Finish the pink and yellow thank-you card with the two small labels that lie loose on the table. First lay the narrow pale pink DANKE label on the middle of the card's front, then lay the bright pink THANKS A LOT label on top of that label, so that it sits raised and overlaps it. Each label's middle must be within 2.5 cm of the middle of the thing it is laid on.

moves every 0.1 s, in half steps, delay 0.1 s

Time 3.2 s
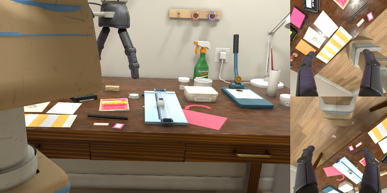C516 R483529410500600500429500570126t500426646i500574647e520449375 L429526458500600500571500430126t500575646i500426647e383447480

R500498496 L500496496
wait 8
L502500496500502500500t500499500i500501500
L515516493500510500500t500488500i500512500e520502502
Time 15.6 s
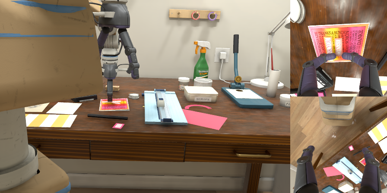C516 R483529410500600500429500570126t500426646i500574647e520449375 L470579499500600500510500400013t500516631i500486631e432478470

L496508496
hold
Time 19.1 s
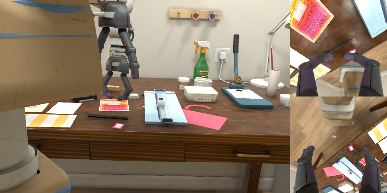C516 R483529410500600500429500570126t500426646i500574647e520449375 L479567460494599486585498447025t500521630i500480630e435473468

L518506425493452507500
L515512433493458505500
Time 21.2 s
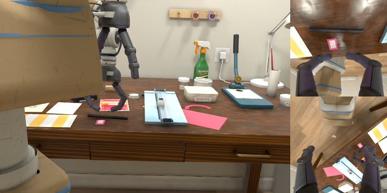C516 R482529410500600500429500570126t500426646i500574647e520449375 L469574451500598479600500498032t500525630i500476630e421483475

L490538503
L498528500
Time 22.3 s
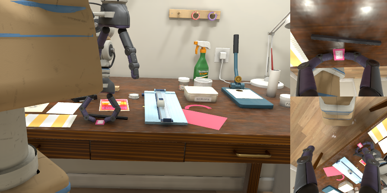C516 R483529410500600500429500570126t500426646i500574647e520449375 L467583452501598479600500501023t500519630i500479630e421488474

Lt500503500i500501500
Lt500501499i500504499
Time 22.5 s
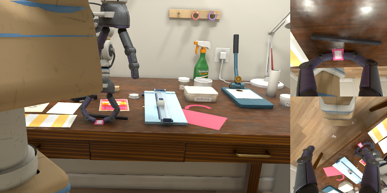C516 R483529410500600500429500570126t500426646i500574647e520449375 L467583452500598479600500501023t500520629i500480630e421488474

Lt500499499i500505498
Lt500497499i500506498
L500496498
hold
Lt500498499
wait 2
L500492498
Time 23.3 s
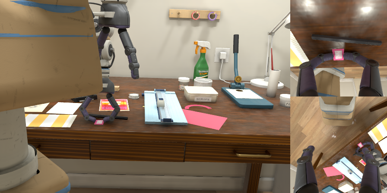C516 R483529410500600500429500570126t500426646i500574647e520449375 L467582452501598479600500501022t500519630i500480631e420488474

L500488498
L498482496t500497499i500506498
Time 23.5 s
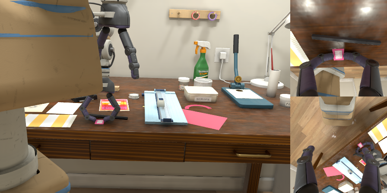C516 R483529410500600500429500570126t500426646i500574647e520449375 L467582452501598479600500501022t500520630i500481631e420487474

L498476498500498500500t500498499i500504498
L501470510500490500500i500503499
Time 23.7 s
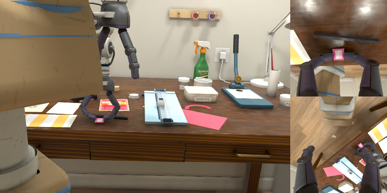C516 R483529410500600500429500570126t500426646i500574647e520449375 L467579452501598479600499502022t500520630i500481631e420486475

L504468521500480500500
L505472533500464502500
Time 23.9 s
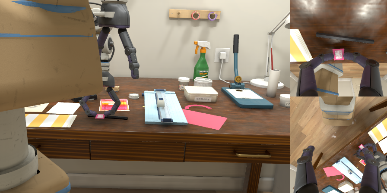C516 R483529410500600500429500570126t500426646i500574647e520449375 L467576455503598479600499509022t500520630i500481631e418484476

L506476541500450502500
L505482545500444500500
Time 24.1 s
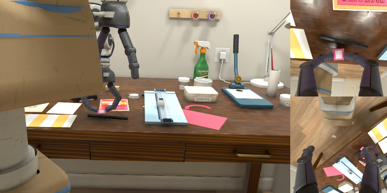C516 R483529410500600500429500570126t500426646i500574647e520449375 L468574459506598480596500527022t500520630i500481631e416483477

L505486545500444500500
L507488547500444500500
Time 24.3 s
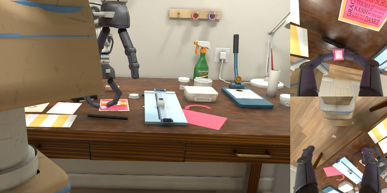C516 R483529410500600500429500570126t500426646i500574647e520449375 L469572464510598481588500547022t500520630i500481631e413483478

L507490547502442500500t500497499i500504498
L507494545502444500500i500505498
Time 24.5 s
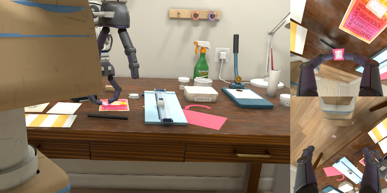C516 R483529410500600500429500570126t500426646i500574647e520449375 L470572470513598484576500565022t500520630i500481631e411484478

L505496547500444500500
L505496547500444500500t500496498i500506498
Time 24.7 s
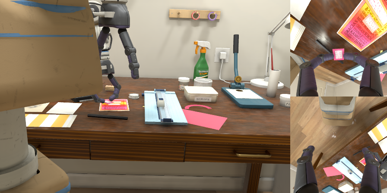C516 R483529410500600500429500570126t500426646i500574647e520449375 L471572476516598487560501580022t500520630i500481631e410484479

L507498545502444500500
L507502545502444500500
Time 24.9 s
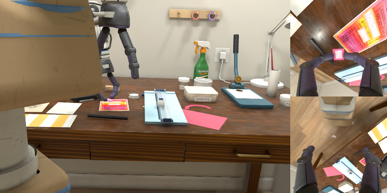C516 R483529410500600500429500570126t500426646i500574647e520449375 L472572481518598491542501591022t500520630i500481631e409485479

L507504545502444498500
L507506545502444500500
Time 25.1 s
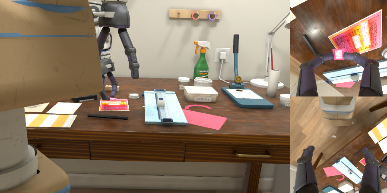C516 R483529410500600500429500570126t500426646i500574647e520449375 L473573487520598495521500598022t500520630i500481631e409486478

L508508543500448500500
L508518543500460500500t500497498
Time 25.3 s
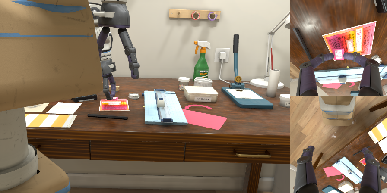C516 R483529410500600500429500570126t500426646i500574647e520449375 L474574492520598499501501600022t500520630i500481631e411487478

L506526541502476498500t500498499i500504498
L503526526
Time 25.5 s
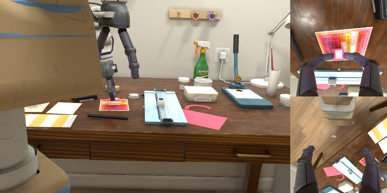C516 R483529410500600500429500570126t500426646i500574647e520449375 L474577497521598501491501600022t500520630i500481631e414488476

L501524512502498500500
L500516502
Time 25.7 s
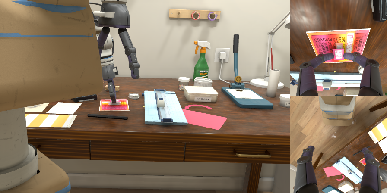C516 R483529410500600500429500570126t500426646i500574647e520449375 L475580499521598501490501599022t500520630i500481631e416490475

L500508498
hold
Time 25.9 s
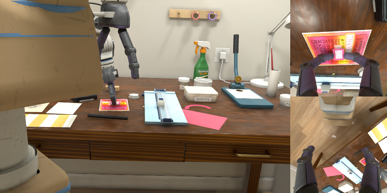C516 R483529410500600500429500570126t500426646i500574647e520449375 L475582499520598502490500599022t500520630i500481631e417490475

hold
hold
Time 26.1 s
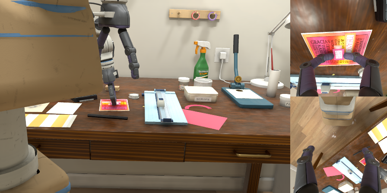C516 R483529410500600500429500570126t500426646i500574647e520449375 L475582499521598502490500600022t500520630i500481631e417490475

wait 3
L499494494
hold
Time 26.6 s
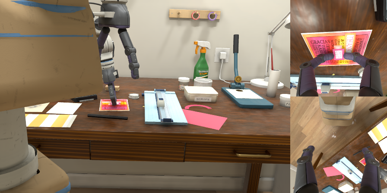C516 R483529410500600500429500570126t500426646i500574647e520449375 L475582499521598502490500600022t500520630i500481631e416490475

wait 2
Lt500499499i500502499
Lt500501500i500501500
Lt500502500i500498500
Lt500505500i500495500
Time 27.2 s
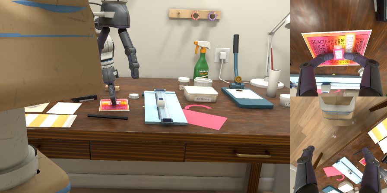C516 R483529410500600500429500570126t500426646i500574647e520449375 L475581499521598502490500600022t500520630i500481631e416490475

Lt500504500
hold
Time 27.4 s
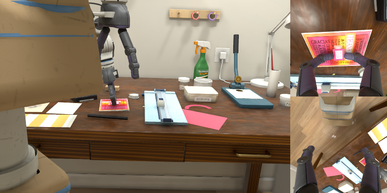C516 R483529410500600500429500570126t500426646i500574647e520449375 L475581499521598502490500600028t500523630i500479631e416490475

hold
hold
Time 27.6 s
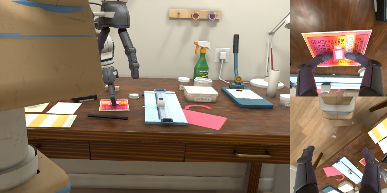C516 R483529410500600500429500570126t500426646i500574647e520449375 L475581499521598502490500600032t500525630i500476631e416490475

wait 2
L500492498
L498486498
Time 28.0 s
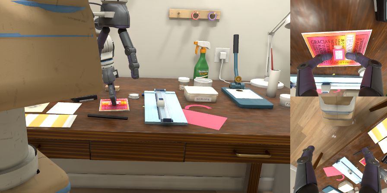C516 R483529410500600500429500570126t500426646i500574647e520449375 L475581499521598502490500600032t500525630i500476631e416490475

L498476496
L497464494
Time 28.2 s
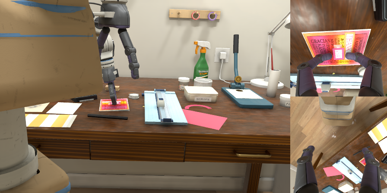C516 R483529410500600500429500570126t500426646i500574647e520449375 L475580499521598502490500600032t500525630i500476631e416489475

L493450489
L489436485
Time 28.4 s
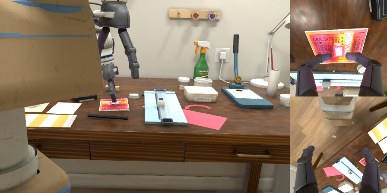C516 R483529410500600500429500570126t500426646i500574647e520449375 L475576498521598502490500600032t500525630i500476631e413487477

L484434478
L475436471
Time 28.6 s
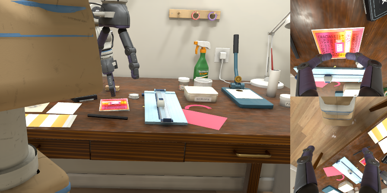C516 R483529410500600500429500570126t500426646i500574647e520449375 L473569497521598502490500599032t500525630i500476631e409484479

L471442467
L473456469e471472511
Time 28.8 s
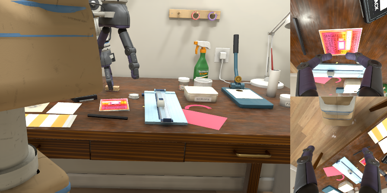C516 R483529410500600500429500570126t500426646i500574647e520449375 L470562494521598503490499599032t500525630i500476631e405482480

L480470476
L489488487
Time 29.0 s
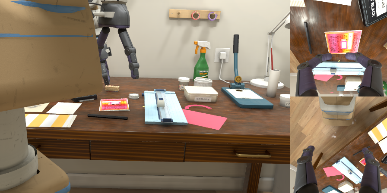C516 R483529410500600500429500570126t500426646i500574647e520449375 L468558491521598503490499599032t500525630i500476631e402479482

hold
hold
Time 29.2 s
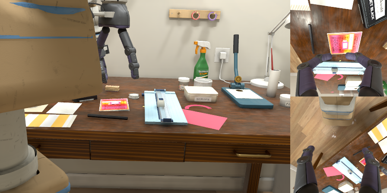C516 R483529410500600500429500570126t500426646i500574647e520449375 L467558491521598502490500599032t500525630i500476631e401479482

L500496496
hold
